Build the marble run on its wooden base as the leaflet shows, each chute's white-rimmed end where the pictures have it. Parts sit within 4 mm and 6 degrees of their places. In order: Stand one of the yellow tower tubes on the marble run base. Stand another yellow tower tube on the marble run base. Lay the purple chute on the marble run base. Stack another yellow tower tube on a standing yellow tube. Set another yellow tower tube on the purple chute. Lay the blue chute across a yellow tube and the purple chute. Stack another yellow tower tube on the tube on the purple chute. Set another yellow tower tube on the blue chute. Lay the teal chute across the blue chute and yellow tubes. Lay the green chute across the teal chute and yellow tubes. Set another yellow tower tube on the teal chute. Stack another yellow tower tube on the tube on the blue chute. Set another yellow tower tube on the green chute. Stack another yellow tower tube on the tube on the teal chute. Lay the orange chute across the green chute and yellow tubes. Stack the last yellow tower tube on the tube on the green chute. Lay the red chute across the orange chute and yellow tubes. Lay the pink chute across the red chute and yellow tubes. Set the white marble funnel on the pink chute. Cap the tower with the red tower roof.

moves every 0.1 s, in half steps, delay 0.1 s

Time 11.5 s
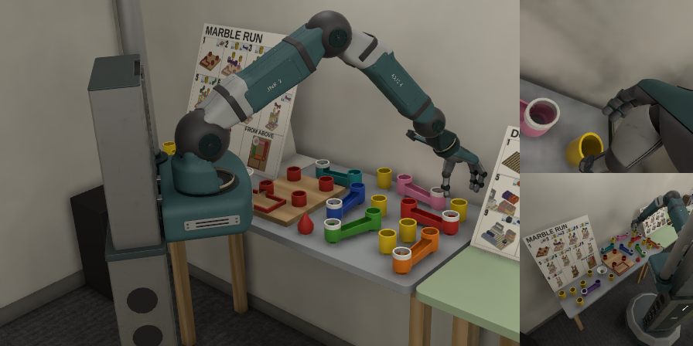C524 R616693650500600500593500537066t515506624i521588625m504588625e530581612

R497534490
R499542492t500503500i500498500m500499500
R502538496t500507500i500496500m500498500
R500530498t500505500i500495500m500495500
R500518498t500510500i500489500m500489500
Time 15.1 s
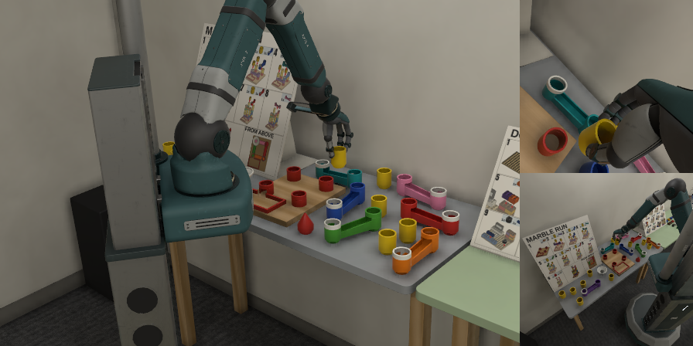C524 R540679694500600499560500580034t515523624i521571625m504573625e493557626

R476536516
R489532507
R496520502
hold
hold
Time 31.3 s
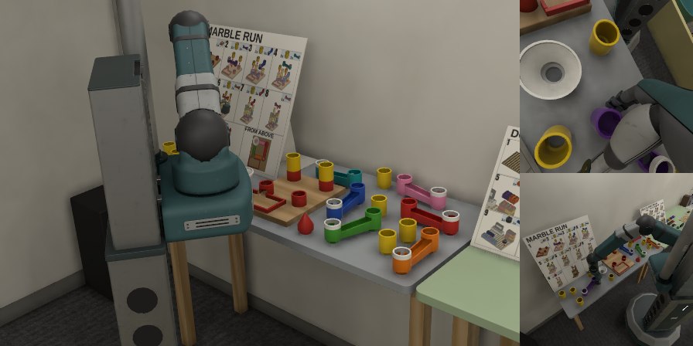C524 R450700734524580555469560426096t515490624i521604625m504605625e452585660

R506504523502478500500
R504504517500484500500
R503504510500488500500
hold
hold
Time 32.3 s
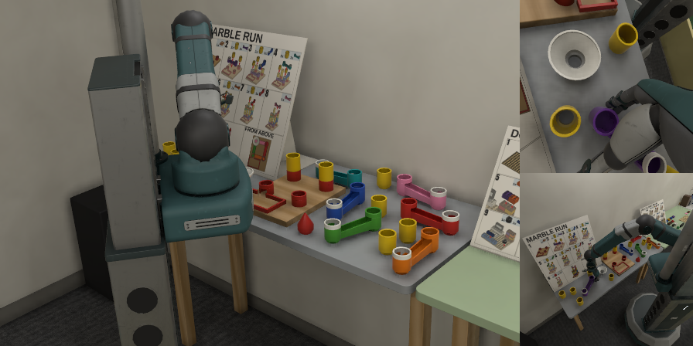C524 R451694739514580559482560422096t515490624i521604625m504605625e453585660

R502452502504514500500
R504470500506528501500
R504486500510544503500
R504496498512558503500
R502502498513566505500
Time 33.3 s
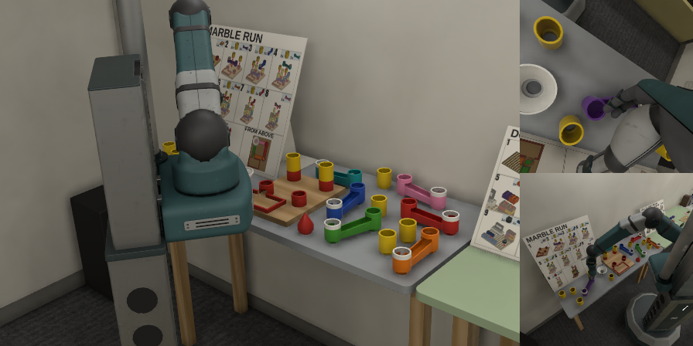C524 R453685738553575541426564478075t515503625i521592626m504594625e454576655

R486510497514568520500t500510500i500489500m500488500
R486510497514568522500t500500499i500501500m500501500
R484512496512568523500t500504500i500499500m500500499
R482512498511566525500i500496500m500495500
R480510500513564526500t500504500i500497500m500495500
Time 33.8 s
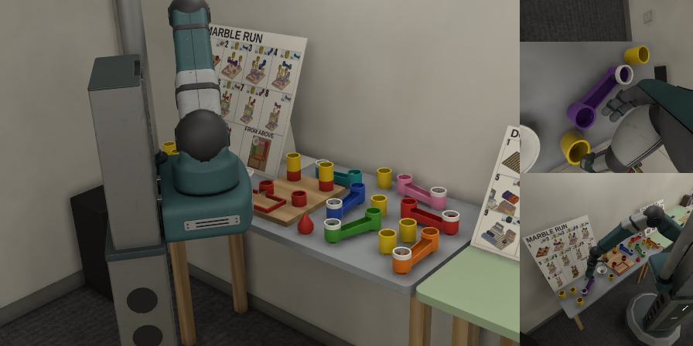C524 R450687736556582514420548535061t515510625i521585626m504587625e453574653

R480508500513564528500t500503499i500496499m500495500
R478506502511564529500t500503500m500499500
R477506504511564531500t500508499i500494499m500498499
R477506506513564534500t500502500i500498500m500499500
R477504508512562536500t500498500i500500501m500499500
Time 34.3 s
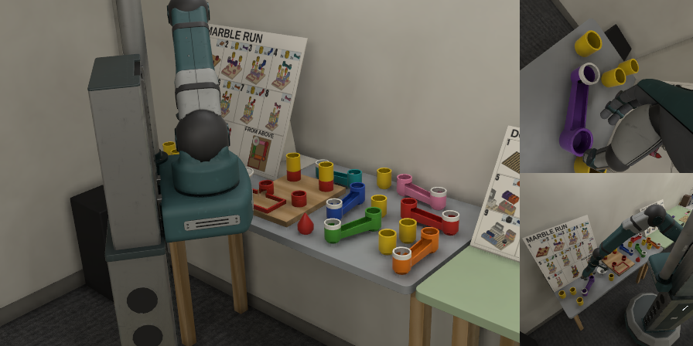C524 R444689736534594496446523581047t515518624i521578625m504580625e453573652

R477500508512560537500
R477498508510558537500t500497500i500501500
R481498508510552537500
R485498508509546533500
R487504509507538529500
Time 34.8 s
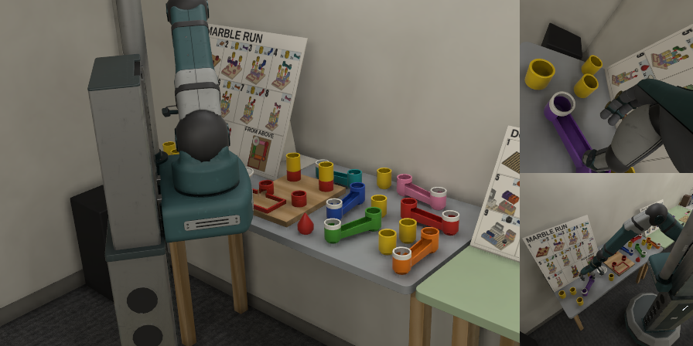C524 R437688738498600496490503599050t515514624i521579625m504580625e453572651

R489514507505532525500
R496524504504520515500
R498530502501508506500
R500522500
R500510500
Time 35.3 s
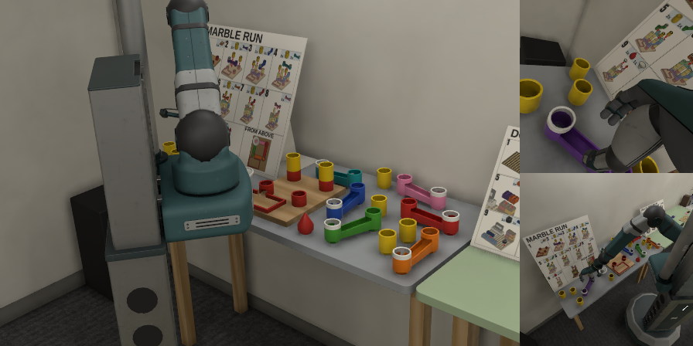C524 R435692740483598501510501600050t515514624i521579625m504580625e453574653

hold
hold
R500518498
R502534498
R502546498
R502550498
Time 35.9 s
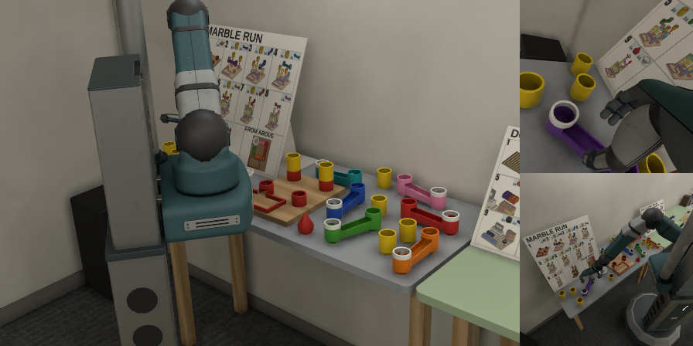C524 R435696740483599501509501600050t515514624i521579625m504580625e452576655

R500552498
R500546500t500505500i500495500m500495500
R500532502
R500520500t500511500i500490500m500490500
R500512498t500511500i500489500m500488500
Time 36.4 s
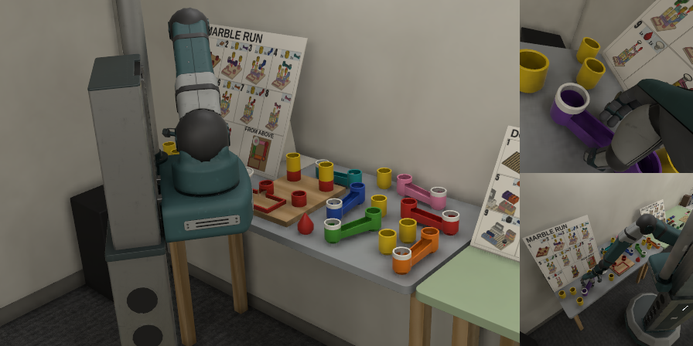C524 R435706740483599501509501600042t515518624i521575625m504575625e452584659

R500508498t500504500i500496500m500496500
R500506500t500504499i500497499m500499499
R500506500t501509498i499494498m500500499
R500506500t501515496i499490497m500496498
Rm500496499
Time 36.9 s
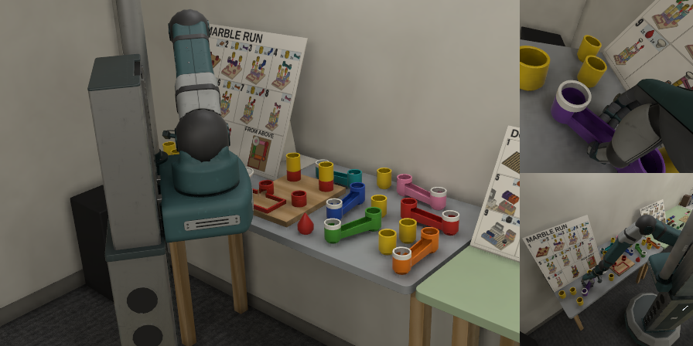C524 R435708740483599501509500600027t515526624i521568625m504568624e452585660

Rt501514496i500489497m500496499
hold
R500502498
R502486496
R507466495
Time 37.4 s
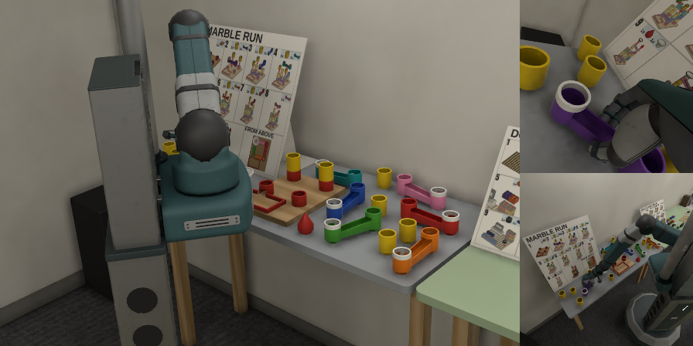C524 R435707739483599501510501600025t515527623i521568625m504567624e452585660

R520450484500504500500
R535442472498508500500
R555446456496510500500
R570454443496512500500
R575468434496514500500
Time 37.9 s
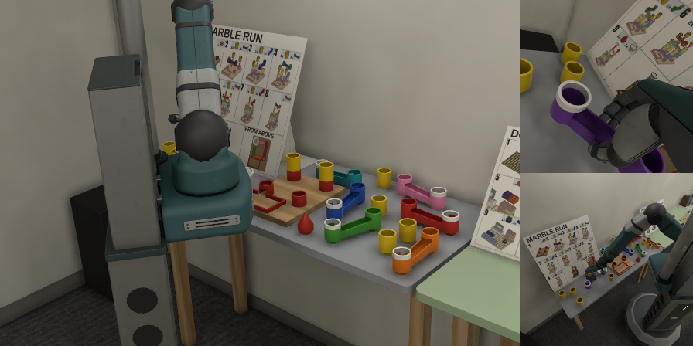C524 R444693732483599501515502599025t515527623i521568625m504567624e456572652

R578478428496514500500
R580482426496516500500
R582482424498516500500
R582482424498518500500
R583484422498520500500
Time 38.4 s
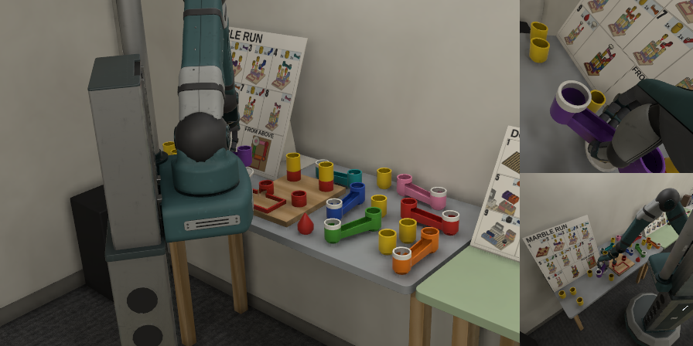C524 R465686713483599502530503595025t515527623i521568625m504567624e465560640

R586488427498520500500
R588494431500522498500
R590496433502524498500
R588500431502524498500
R581508438502524498500
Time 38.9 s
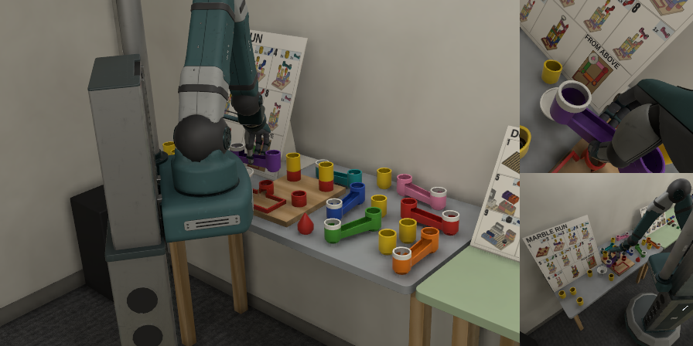C524 R487683695484599506548502588025t515527623i521568625m504567624e473552629

R574518450502520498500
R560532462500516498500
R545540473500512498500
R526540483
R513532491
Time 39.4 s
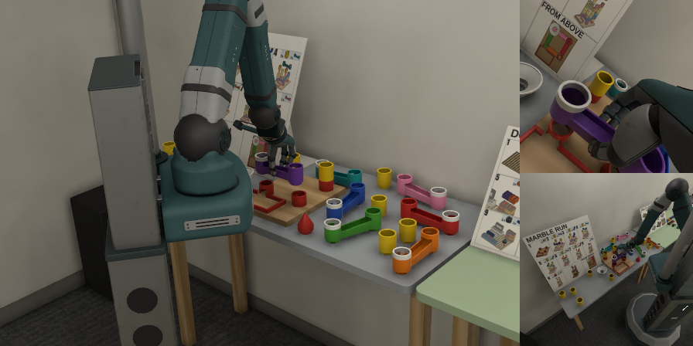C524 R501689685486599510561500579025t515527623i521568625m504567624e481554628

R506520497500502500500
Rt503513497m500495499
hold
hold
R500510500498498498500
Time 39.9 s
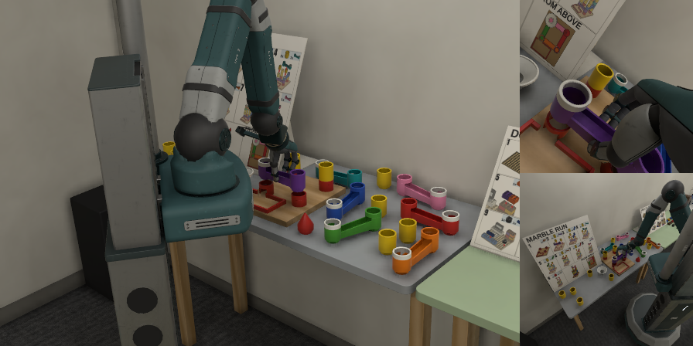C524 R502692684487599510562500579025t516527624i521568625m504566625e484556631

R500516500498496498500
R502520500
R502520500
R500518500
R500516500t501510498i499492499m500497499
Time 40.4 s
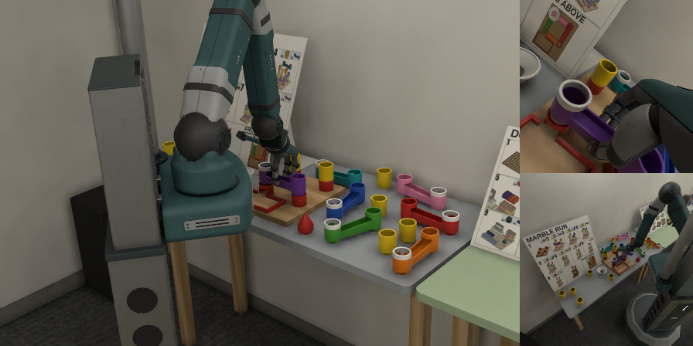C524 R503695685487599509560500580025t516527624i521568625m504566625e485559634

R500514500t500504500i500497500m500499500
R500510500t500499500i500501500m500501500
Rt500497500i500503500m500503500
Rt501495500i500505500m500505500
Rt500489500i500512500m500512500
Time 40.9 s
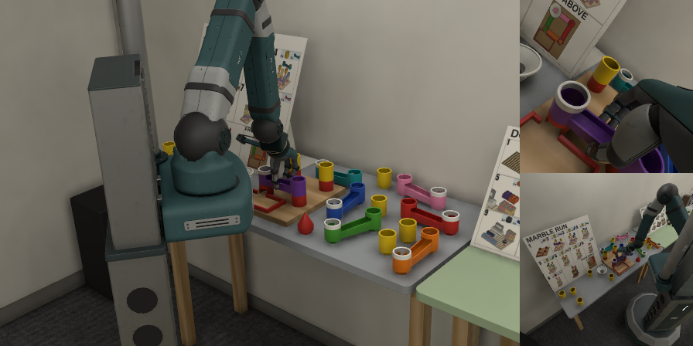C524 R502697685487599509560500580030t515524624i521570625m504568625e486560636

Rt500491500i500509500
hold
hold
R498486504500498500500
R493466509
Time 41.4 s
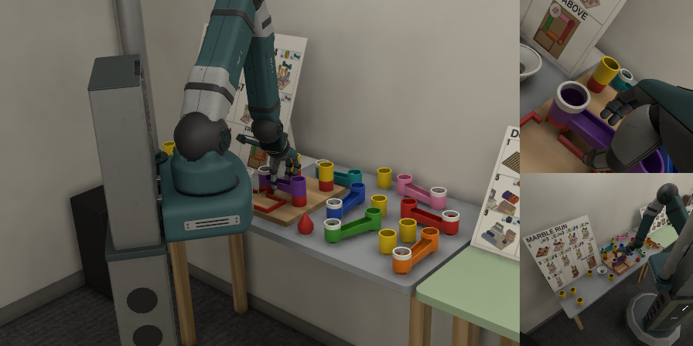C524 R502697685487599509560500580050t515515624i521579625m504579625e486560636

R480448522500494500500
R466444539500488500500
R448448555500482500500
R431458563500478500500
R419476566500478502500
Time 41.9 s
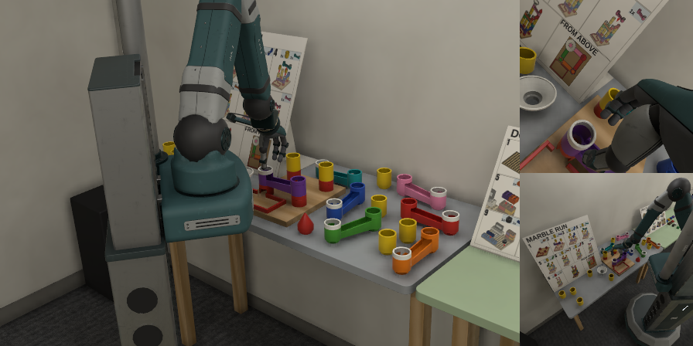C524 R494683694487599508552500586050t516514624i521579625m504580625e478553628

R411494565498478502500t500497500i500503500m500503500
R408510567496476504500
R406518566494476501500
R405520564496478502500
R405520560498480502500
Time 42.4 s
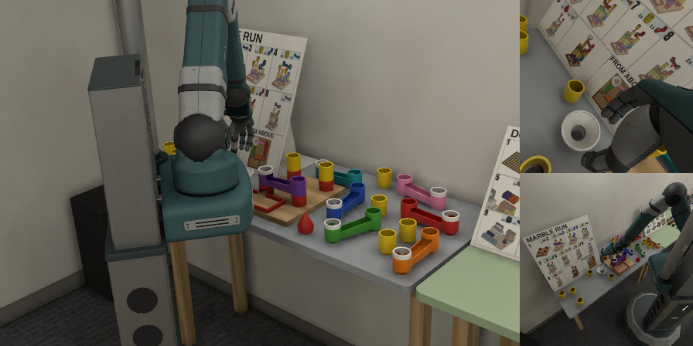C524 R471682711485599501532504595055t515512624i521582625m504582625e469555634

R404518556498480502500
R402516554500480502500
R398514552502482502500
R398514550502482502500
R398516548502482502500
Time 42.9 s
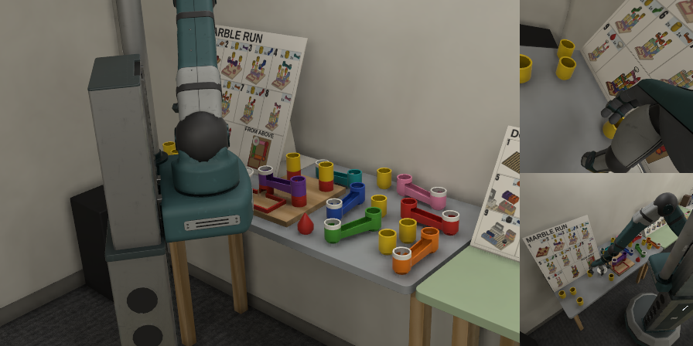C524 R446685725484599497515506599056t515512624i521582625m504582625e459562643

R398518548504482502500
R400518548506484503500
R402518550506486503500
R408518549504486502500
R417518545504488500500
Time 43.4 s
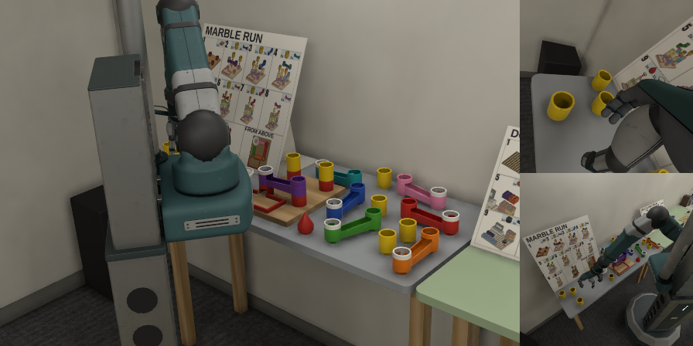C524 R420689738484599497500503600056t515512624i521582625m504582625e447572651

R430516539504490502500
R442512532506492503500
R457510524
R470510517502496502500
R483508508
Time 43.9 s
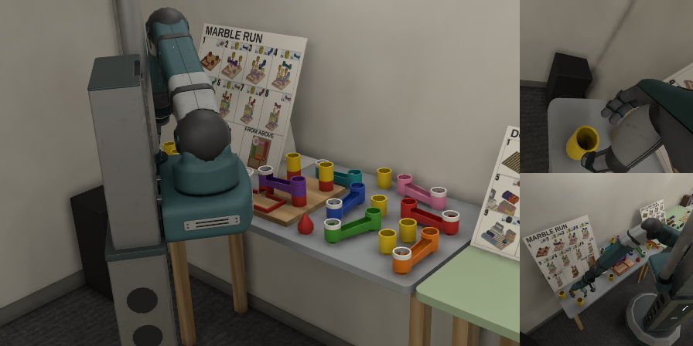C524 R404691747483599498492501600056t515512624i521582625m504582625e440582656

hold
R500504498502500500500
R500504498
hold
R500506500
R500520498
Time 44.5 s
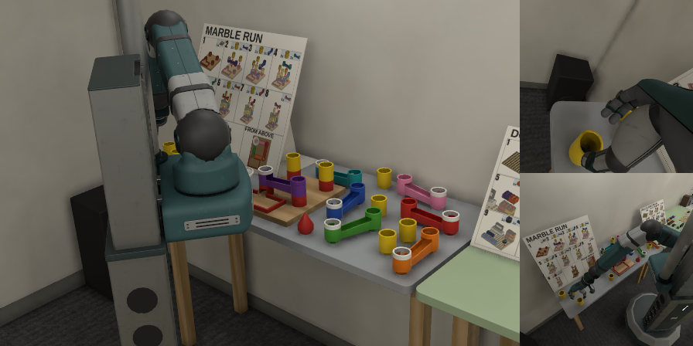C524 R403692747483599499491500600056t515512624i521582625m504582625e439583656

R500538496
R500546498
R500542498t500504500i500496500m500496500
R500532498t500505500i500497500m500499500
R500520500t500505500i500496500m500496500
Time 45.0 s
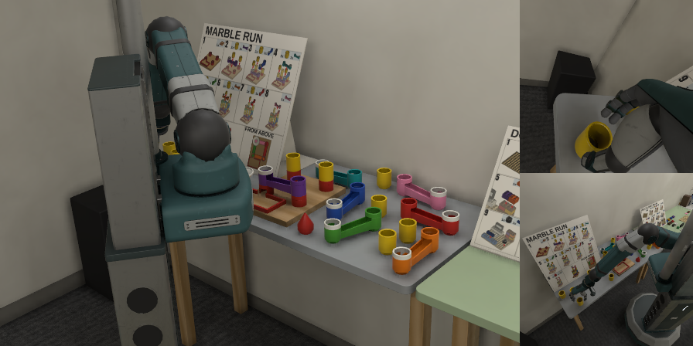C524 R403700747483599498491500600055t515512624i521582625m504582625e438588658

R500512500t500502500i500496500m500496500
R500508498t500504500m500498500
R500506498i500496500m500496500
R500506500t499504500i500495500m500496500
R500506500t499504500i500495500
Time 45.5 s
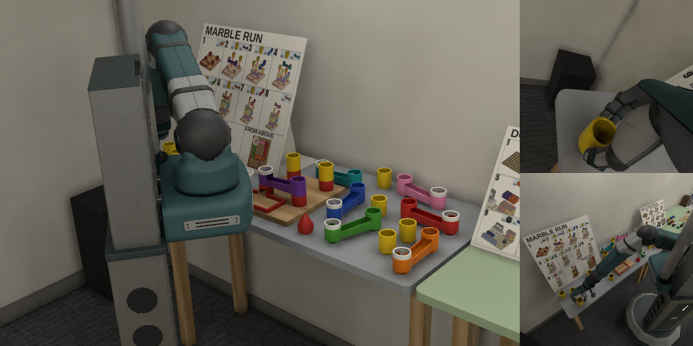C524 R403702747483598499491500600045t516517624i521576625m504577625e438590659

Ri500496500m500496500
Rt500499500i500499500m500499500
Rt501504499i500497499
R500502500t501509499i500494499m500499500
R506486499t501513497i500492498m500497499
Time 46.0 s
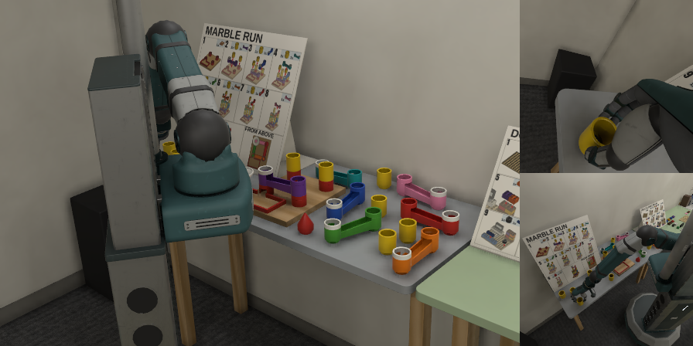C524 R403703747483598499491500600038t515519624i521572625m504573625e438590659

R515470496500502500500t501512498
R533462489500506500500t501512498i499490498m500495499
R554464484502508500500
R575472474502512500500
R588480465502514500500m500497499
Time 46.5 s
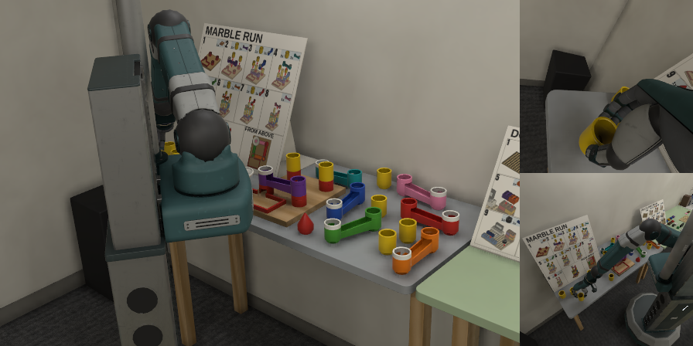C524 R410695745483598500495499600035t515521624i521571625m504572625e441582656

R596482464502516500500
R600480464500516500500
R604478465500518500500
R604478465500518500500
R604476465500518500500
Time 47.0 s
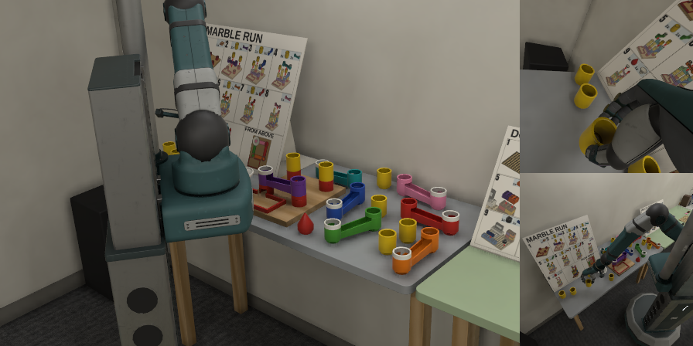C524 R432689737482598504508498600035t515521624i521571625m504572625e453570650

R606476467498520500500
R606476467498520500500
R606478469500520500500
R606478469500520498500
R606478469498522500500
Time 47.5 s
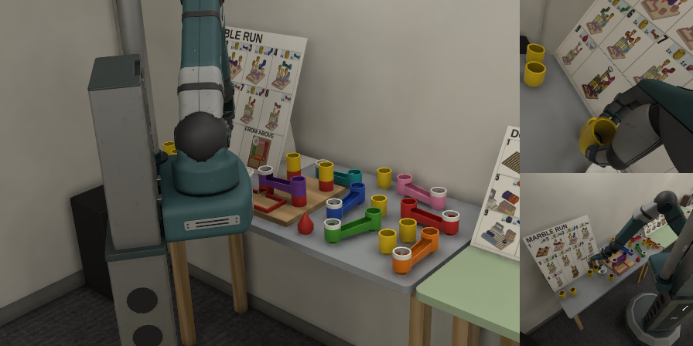C524 R462681728483598508528497596035t515521624i521571625m504572625e464561642

R606478469498522500500
R608480471498522500500
R609480473498522500500
R607480475498522500500
R601482481498520500500
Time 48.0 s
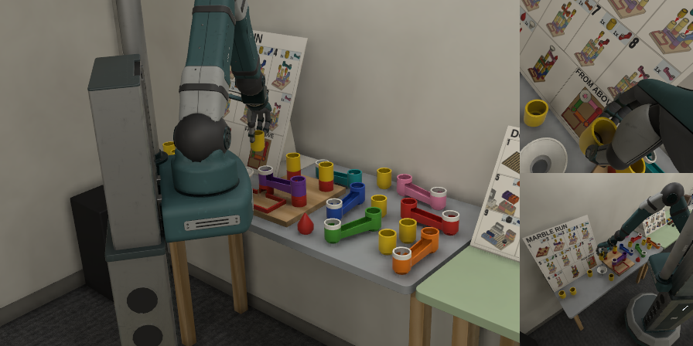C524 R489674720484598510546498589035t515521624i521571625m504572625e474556634

R590490487498516500500
R573504492498512498500
R555520492498508500500
R535530494498506500500
R519530496
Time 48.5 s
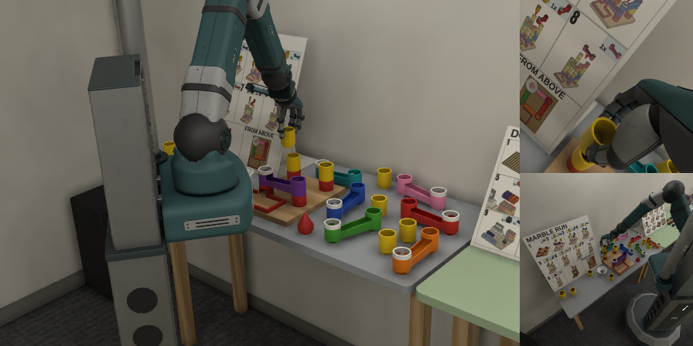C524 R509673717486598510558500581035t515521624i521571625m504572625e481556632

R508520497
hold
hold
hold
R500510498500498498500
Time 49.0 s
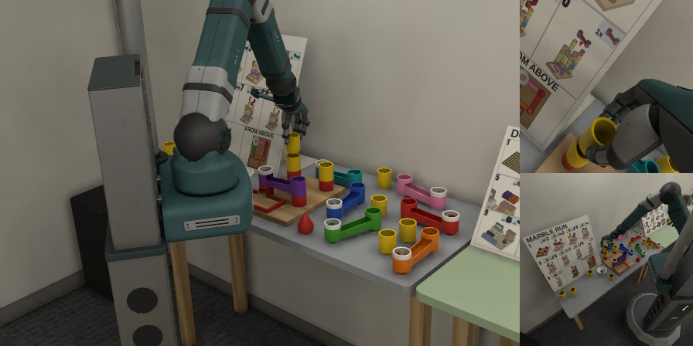C524 R512677717486599510559500581035t515521624i521571625m504572625e483558634

R498514498
R498518500
R500518500
R500518498498500500500
R502518498t501510498i500494499m500498500
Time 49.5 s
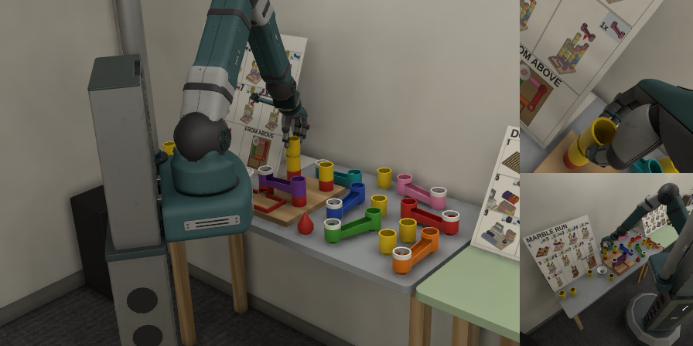C524 R512680717487599510558500581035t515521624i521571625m504572625e483559636

Rt500503500i500498500m500499500
R500508500t500499500i500501500m500501500
Rt500497500i500503500m500503500
Rt500495500i500505500m500505500
Rt500490500i500511500m500510500
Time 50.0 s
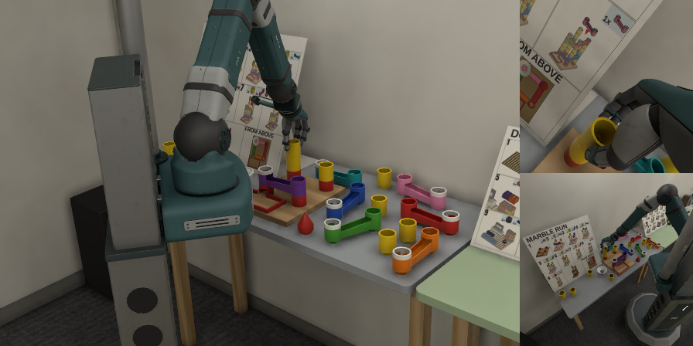C524 R512681717487599509558500581040t515519624i521573625m504574625e484561637

Rt500492500i500508500m500507500
Rt500495500
hold
R498496500
R494478501500500500500
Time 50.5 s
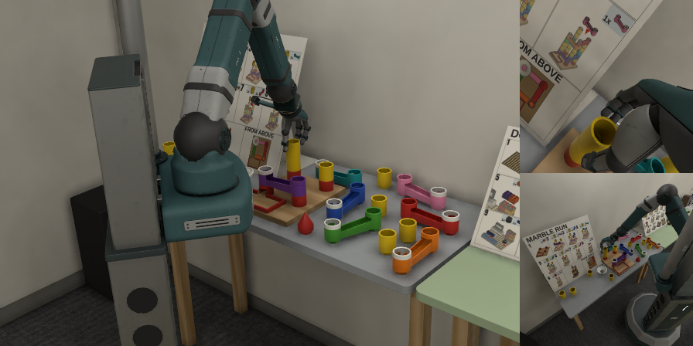C524 R512681717487599509558500581056t515511624i521582625m504582625e484561637

R480464500500498502500
R460460498500494502500
R439468504498492504500
R418482511497488506500
R403498526499486506500
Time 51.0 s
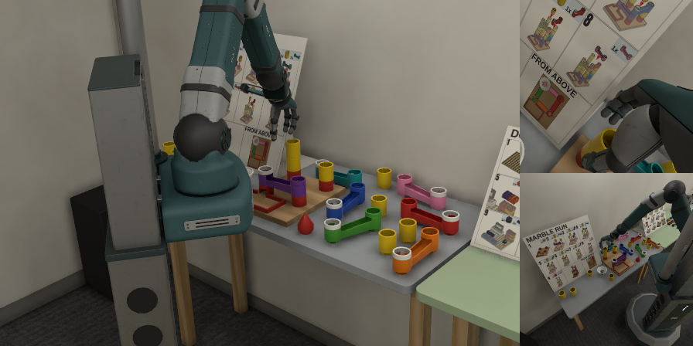C524 R502672717484598508554502584056t515511624i521582625m504582625e479555632

R392508547501484506500
R390516567502482504500
R391522577502482504500
R395528579504484504500
R397530582503486506500
